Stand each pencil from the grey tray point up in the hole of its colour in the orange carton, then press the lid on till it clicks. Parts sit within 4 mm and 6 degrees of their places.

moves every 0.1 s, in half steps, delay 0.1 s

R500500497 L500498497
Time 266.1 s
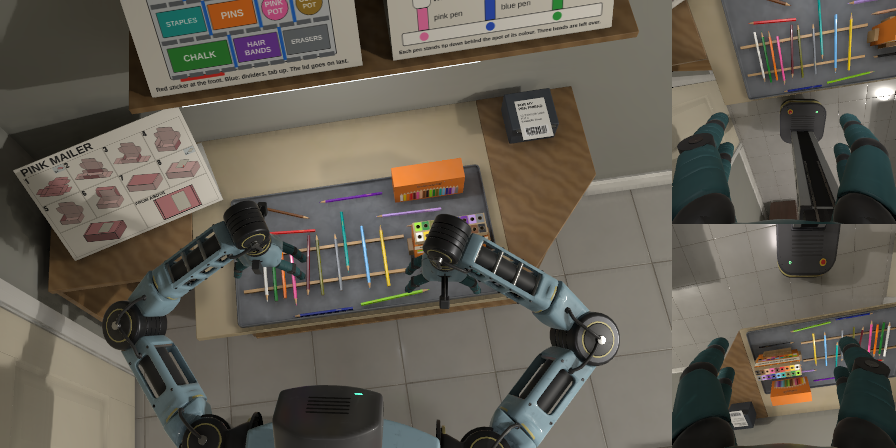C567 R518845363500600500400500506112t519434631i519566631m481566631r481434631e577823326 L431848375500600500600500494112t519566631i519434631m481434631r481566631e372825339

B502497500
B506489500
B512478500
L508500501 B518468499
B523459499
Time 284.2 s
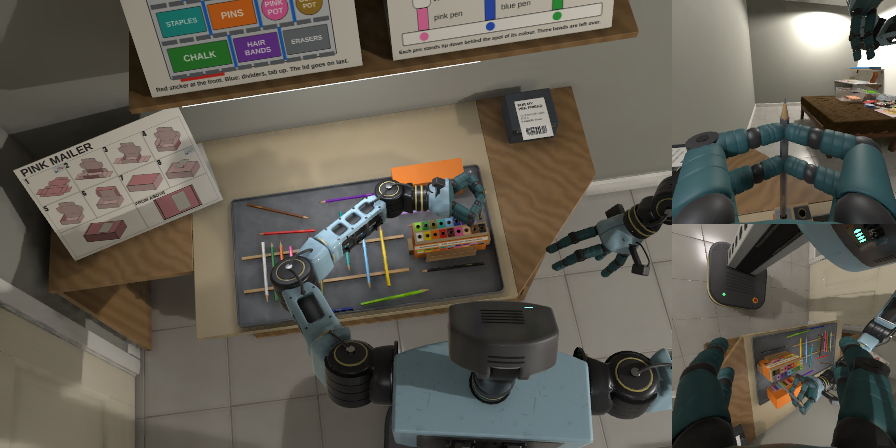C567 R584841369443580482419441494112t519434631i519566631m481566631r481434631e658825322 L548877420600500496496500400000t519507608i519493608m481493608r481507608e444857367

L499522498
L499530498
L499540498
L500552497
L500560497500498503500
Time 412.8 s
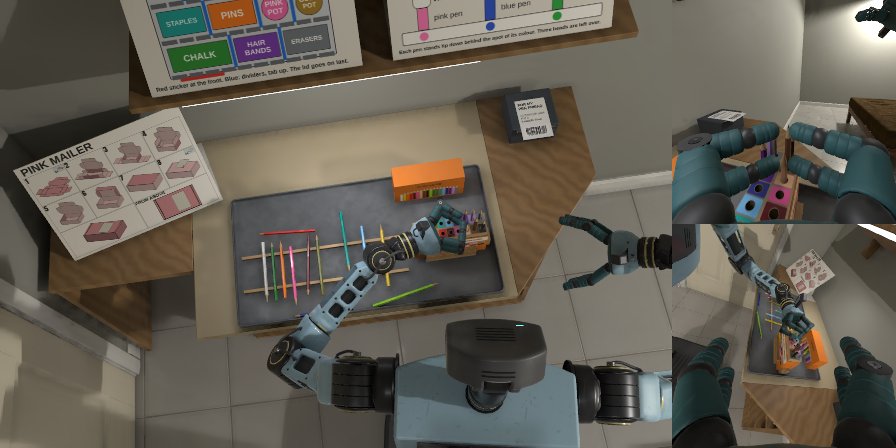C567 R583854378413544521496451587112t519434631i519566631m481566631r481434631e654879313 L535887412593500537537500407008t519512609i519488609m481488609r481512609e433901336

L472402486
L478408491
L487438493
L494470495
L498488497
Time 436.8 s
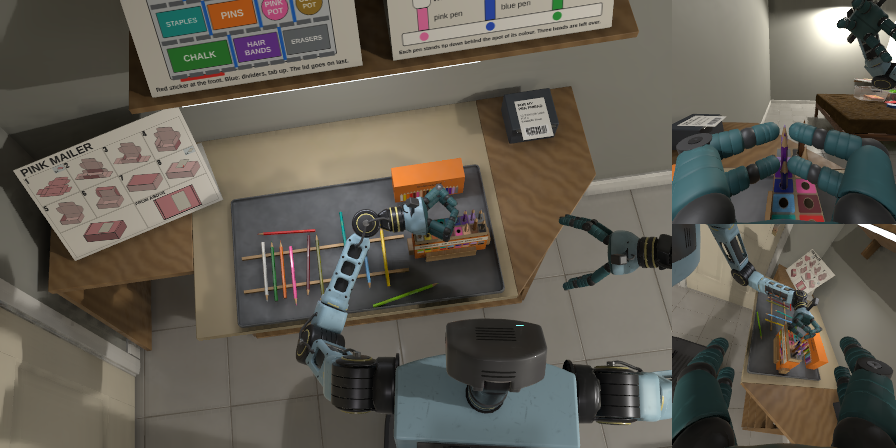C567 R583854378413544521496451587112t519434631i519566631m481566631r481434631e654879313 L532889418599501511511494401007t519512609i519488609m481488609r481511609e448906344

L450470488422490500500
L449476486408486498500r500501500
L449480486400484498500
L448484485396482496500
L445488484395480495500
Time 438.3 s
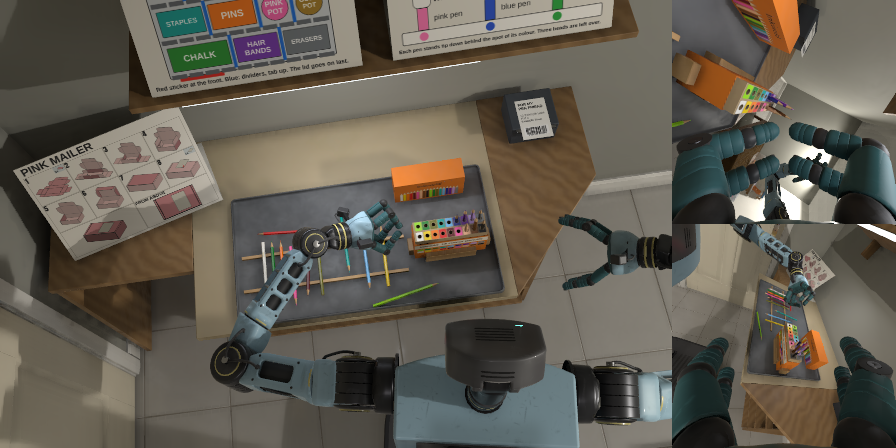C567 R583854378413544521496451587112t519434631i519566631m481566631r481434631e654879313 L496885410589534530511420559007t519512609i519488609m481488609r481512609e409868327

L436514476411456495500e481446459
L435514474412452497500
L429516474413448499500
L424520473417442501500
L419524474420440504500
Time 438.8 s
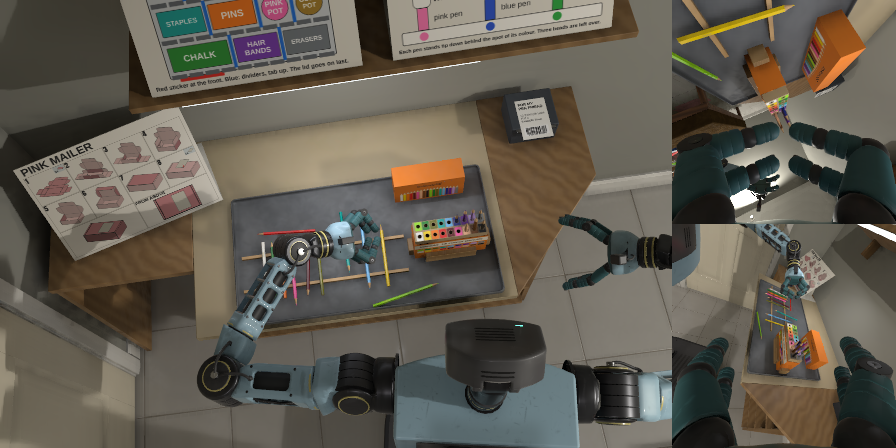C567 R583854378413544521496451587112t519434631i519566631m481566631r481434631e654879313 L482888405580551532481470593007t519512609i519488609m481488609r481512609e407865317

L416528476422438504500
L413530476425436507500
L411532473429434509500
L412536471433432514500
L411540473435430517500
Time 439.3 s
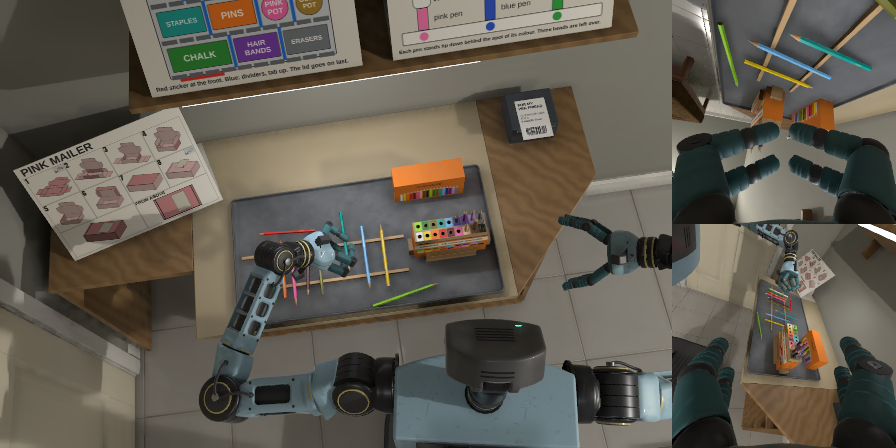C567 R583854378413544521496451587112t519434631i519566631m481566631r481434631e654879313 L467894400564569533445512583007t519512609i519488609m481488609r481512609e408868311

L412544471440430521500
L412548471444430525500
L414554473449432529500
L414560473450434533500e496488508
L416564473454436538500e496484521
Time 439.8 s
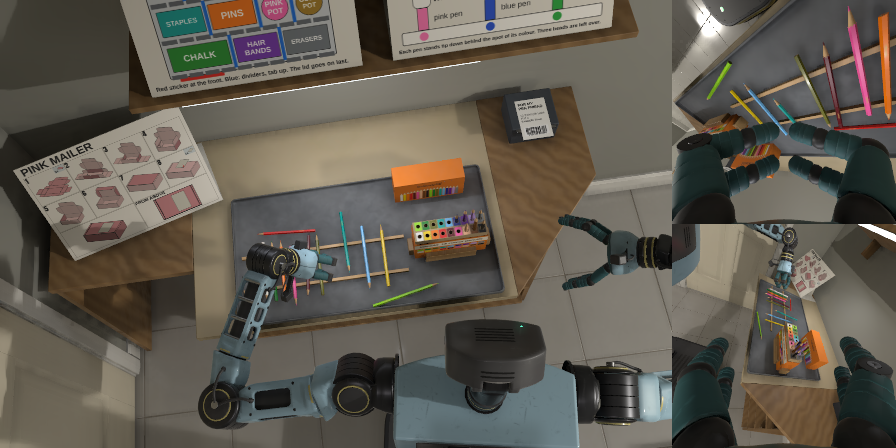C567 R583854378413545521496451587112t519434631i519566631m481566631r481434631e654879313 L447906394535590524410526533007t519512609i519488609m481488609r481512609e407866308

L419566474456440541500e495484526
L429568476460448543500e494476538
L440570481463456541500
L455568484472468532500
L467562487480478523500
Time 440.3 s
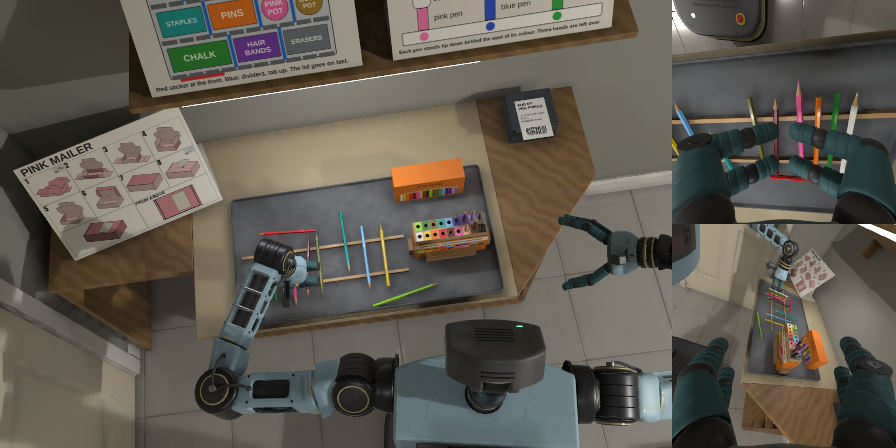C567 R583854378413545521496451587112t519434631i519566631m481566631r481434631e654879313 L433920389504600504400505495007t519512609i519488609m481488609r481512609e406861315

L481544489
hold
hold
L499502498501500502500
hold
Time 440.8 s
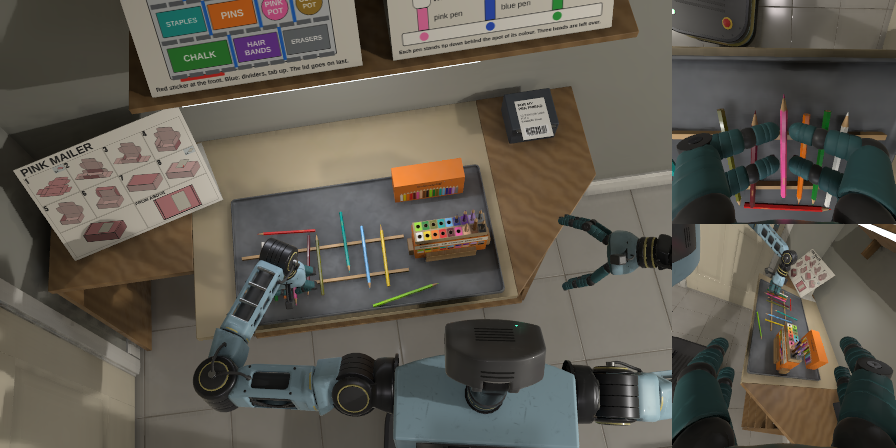C567 R583854378413545521496451587112t519434631i519566631m481566631r481434631e654879313 L431926388499600500401499489007t519512609i519488609m481488609r481512609e406859317

hold
L503512498
L505522496
L502528496
L500528497
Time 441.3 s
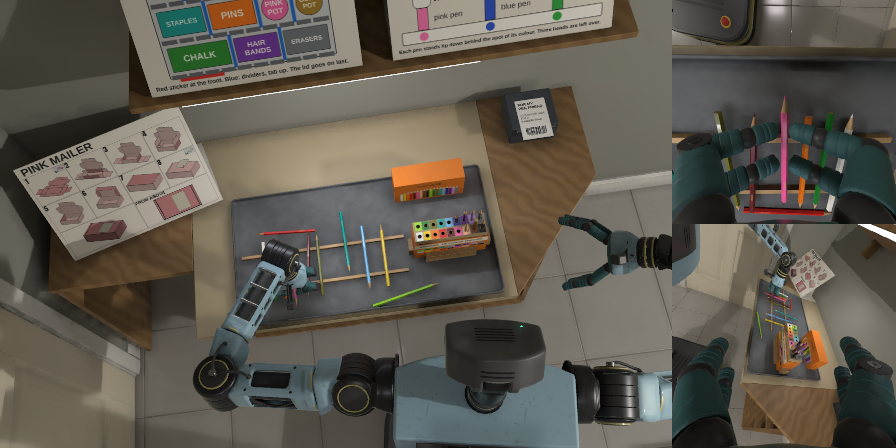C567 R583854378413545521496451587112t519434631i519566631m481566631r481434631e654879313 L431929388498600500401498490007t519512609i519488609m481488609r481512609e406859318

L500522497
L500516497
hold
hold
hold
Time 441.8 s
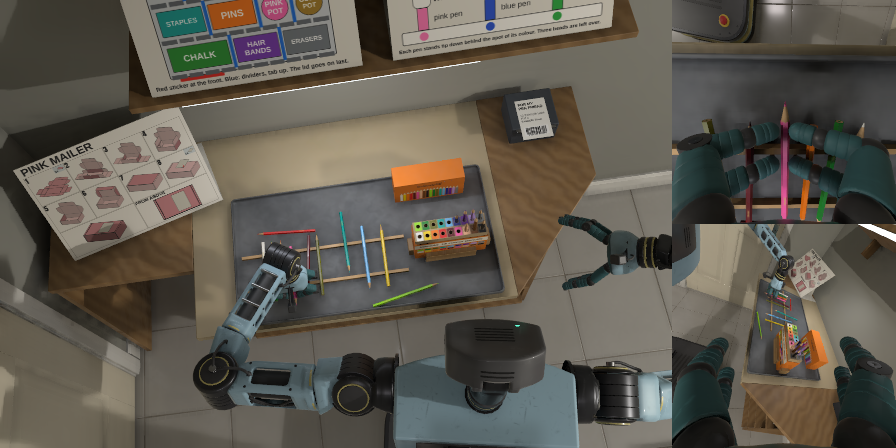C567 R583854378413545521496451587112t519434631i519566631m481566631r481434631e654879313 L431932388499600500401499490007t519512609i519488609m481488609r481512609e406859318

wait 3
L502498499
hold
hold
Lt500495500i500505500m500505500r500495500
hold
Lt500495500i500505500m500505500
Lt500499500i500501500
L502500499t500498498i500504497m500503497r500497497
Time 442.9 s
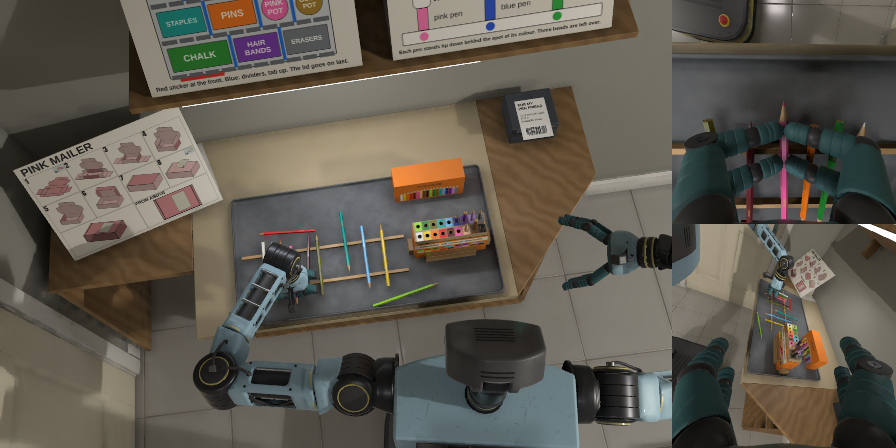C567 R583854378413545521496451587112t519434631i519566631m481566631r481434631e654879313 L431932388499600500401499490000t519507610i519492610m481492610r481509609e406858318

L502498499i500504496m500504497r500496497
Lm500503497
L502496499i500502498r500497498
L502494499
L502490499i500503499r500497498
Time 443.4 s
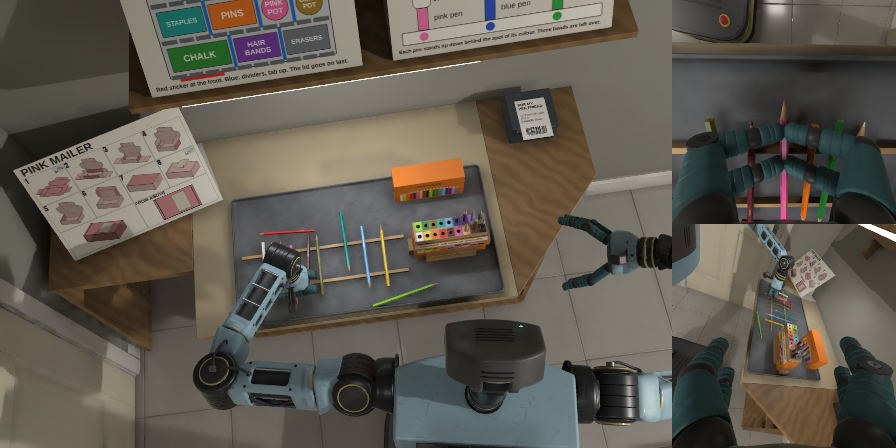C567 R583854378413545521496451587112t519434631i519566631m481566631r481434631e654879313 L431931388499600500401499490000t519507608i519493608m481493608r481508608e406858319

L500480497t500498498i500503498m500504497
L500468497i500504497r500496497
L500466497t500497498m500505496r500495496
L500476497i500505497
Lt500497498i500505497m500506496r500494496
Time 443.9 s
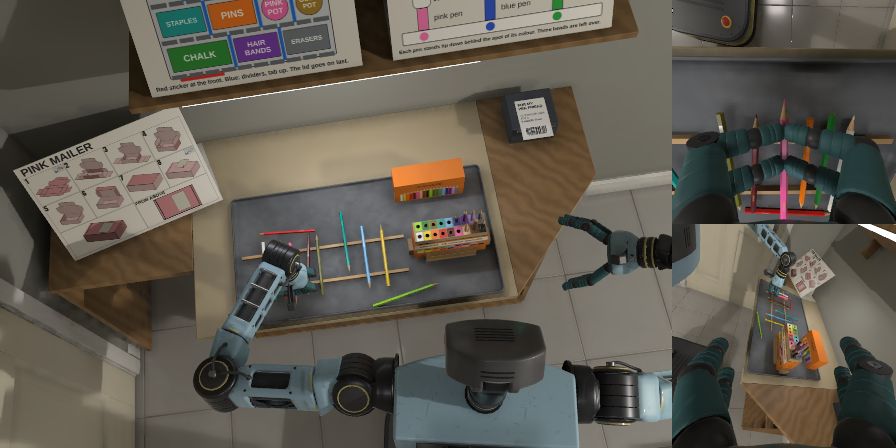C567 R583854378413545521496451587112t519434631i519566631m481566631r481434631e654879313 L431926388499600500401499490000t519506608i519494607m481493608r481508608e406860317

Li500506496m500506495r500493495
Lt500496498m500507495
L500498500t500496497i500506495m500508494r500492494
Li500507495
L500500500t500495496i500507494m500509493r500491493
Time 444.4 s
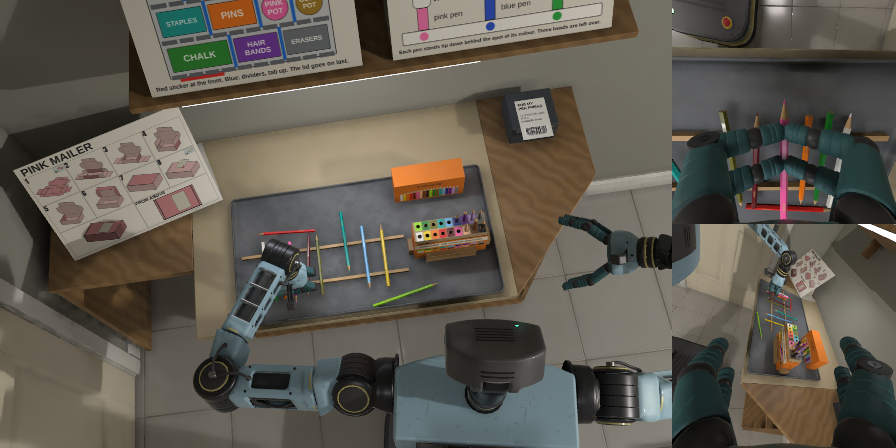C567 R583854378413545521496451587112t519434631i519566631m481566631r481434631e654879313 L431926388499600500401499490000t519506607i519494607m481493608r481508608e406860317

L502512499
L500526497
L500530497t500496497i500507495
L499528498
hold
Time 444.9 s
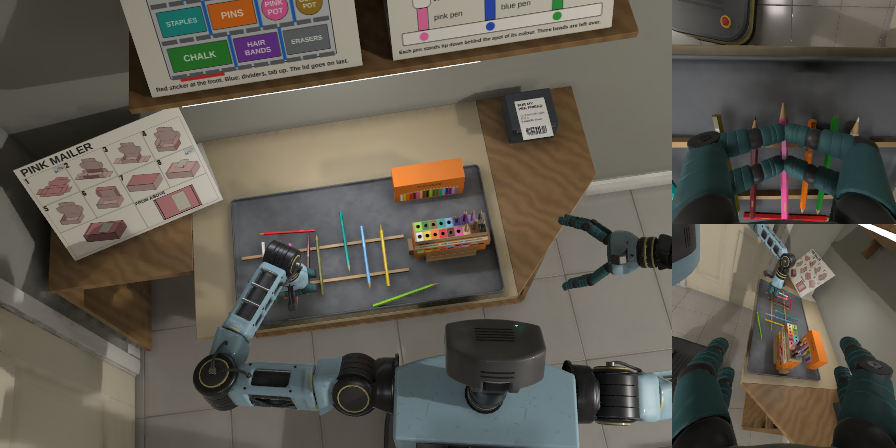C567 R583854378413545521496451587112t519434631i519566631m481566631r481434631e654879313 L431930388499600500401499490000t519506607i519495607m481493608r481507608e406859318

hold
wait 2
L502500499
Lt500498498i500504497m500505495r500494495
Lt500503501i500498501m500500499r500500499
Lt500506502i500494502m500495501r500504501
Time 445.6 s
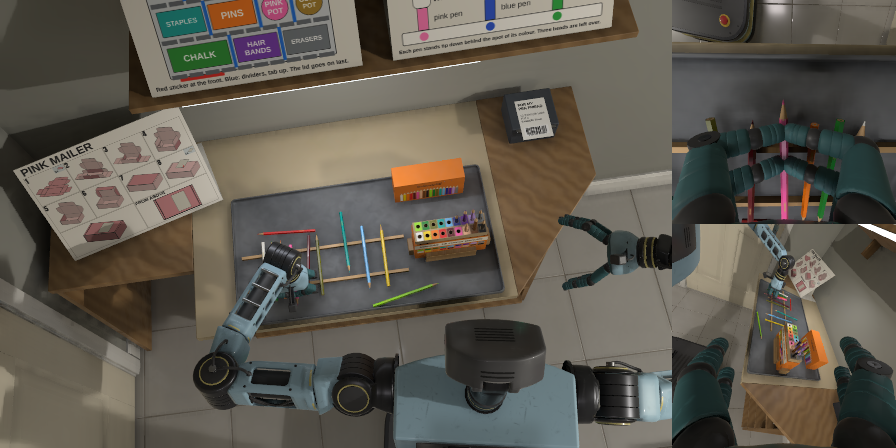C567 R583854378413545521496451587112t519434631i519566631m481566631r481434631e654879313 L431932388499600500401499490000t519506607i519495607m481493608r481507608e406858319

Li500493502m500495501r500505501
Lm500495501r500505502
Li500497501m500498501r500503501
L500492497m500499500r500501500
L500484497
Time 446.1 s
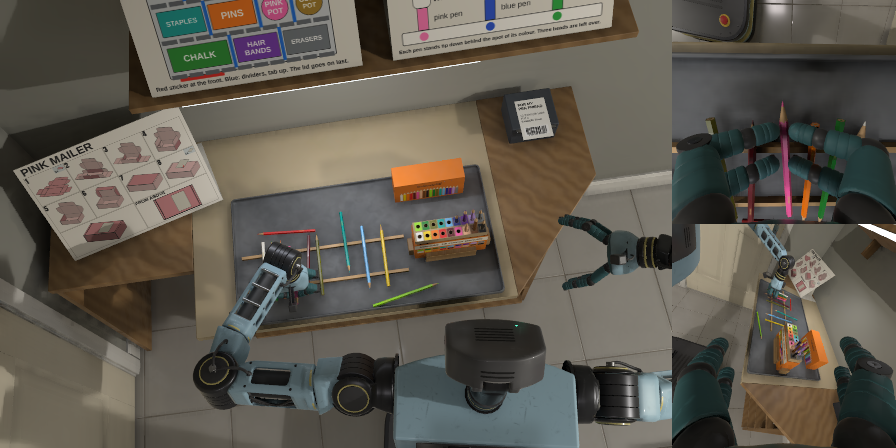C567 R583854378413545521496451587112t519434631i519566631m481566631r481434631e654879313 L431931388499600500401499490008t519512609i519488609m481488609r481512609e406859319

L500470497
L498460497
L499466498
hold
hold
